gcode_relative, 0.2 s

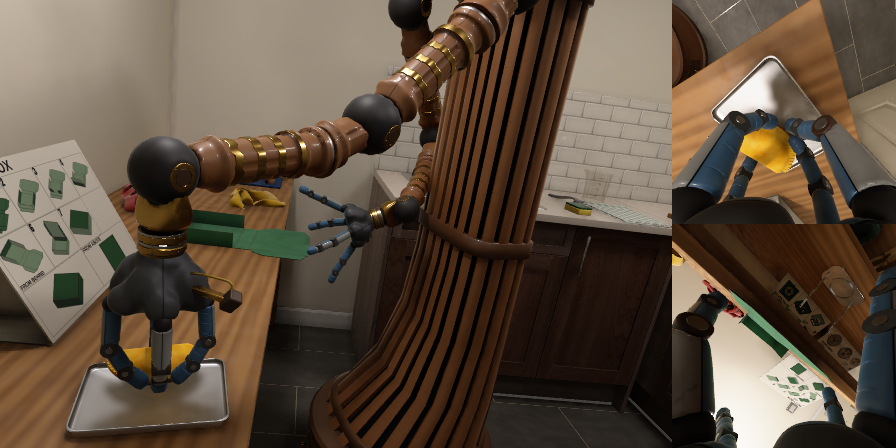R 338 -104 866, 88 -25 -41, 27 96 0, 195, tips 0 -110 179, 143 0 160, 1 110 179, -145 0 158. L 741 560 891, 0 -1 -100, -6 100 -1, 71, tips 0 15 179, 24 -1 180, -1 -76 180, -22 2 179. Camera 733 1163 1297, -33 -90 -28, -94 30 13

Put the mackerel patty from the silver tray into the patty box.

T1 G91 G1 X0.0 Y0.0 Z0.0 A0.0 B0.0 C0.0 S195.1
T2 G91 G1 X-2.6 Y-15.4 Z4.7 A0.0 B0.0 C-0.5 S56.6
